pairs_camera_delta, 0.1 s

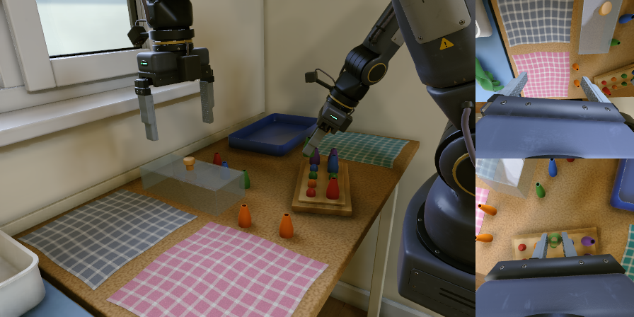R 173 -27 833, -45 77 46, 27 -37 89, 28. L -96 -59 588, 4 93 37, 68 -30 67, 110. Base. Camera 397, -4 -93 -37

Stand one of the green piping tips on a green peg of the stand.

R: position x=+8 y=+24 z=+1 rotation rx=+0.0 ry=-0.4 rz=-0.3 grip=-4 | L: position x=+0 y=+0 z=+0 rotation rx=+0.0 ry=+0.0 rz=+0.1
